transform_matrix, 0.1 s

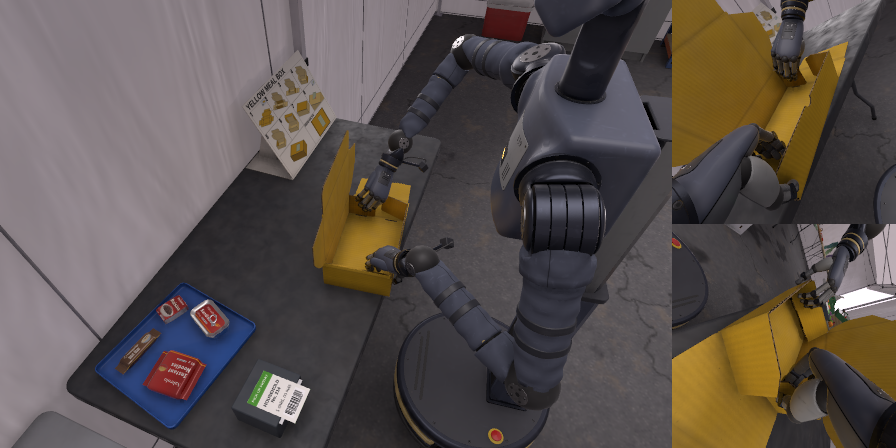R 436 -208 803, 47 4 -88, -9 100 0, 0, tips 13 41 122, 17 53 125, 4 53 124, -13 52 122, -29 51 109. L 328 43 816, 4 -4 -100, -75 66 -6, 37, tips 16 -23 124, 21 -72 125, 4 -77 125, -12 -88 121, -26 -85 108. Base. Camera 272 733 1759, 19 -65 -73, -97 -25 -3
right matrix: -0.876 -0.088 0.473 0.436 -0.078 0.996 0.040 -0.208 -0.475 -0.002 -0.880 0.803; gripper: 0.000; thumb: 0.013 0.041 0.122; index: 0.017 0.053 0.125; middle: 0.004 0.053 0.124; ring: -0.013 0.052 0.122; little: -0.029 0.051 0.109
left matrix: -0.662 -0.749 0.039 0.328 -0.750 0.661 -0.043 0.043 0.006 -0.058 -0.998 0.816; gripper: 0.037; thumb: 0.016 -0.023 0.124; index: 0.021 -0.072 0.125; middle: 0.004 -0.077 0.125; ring: -0.012 -0.088 0.121; little: -0.026 -0.085 0.108
base: 0.000 0.000 0.000

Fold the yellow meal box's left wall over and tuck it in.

right matrix: -0.884 -0.084 0.461 0.436 -0.078 0.996 0.033 -0.210 -0.462 -0.007 -0.887 0.792; thumb: 0.019 0.067 0.109; index: 0.020 0.037 0.117; middle: 0.005 0.045 0.121; ring: -0.012 0.048 0.119; little: -0.027 0.050 0.108
left matrix: -0.655 -0.756 0.004 0.325 -0.754 0.653 -0.073 0.049 0.052 -0.051 -0.997 0.811; gripper: 0.032; thumb: 0.016 -0.027 0.123; index: 0.021 -0.070 0.125; middle: 0.004 -0.076 0.125; ring: -0.013 -0.087 0.121; little: -0.027 -0.081 0.109
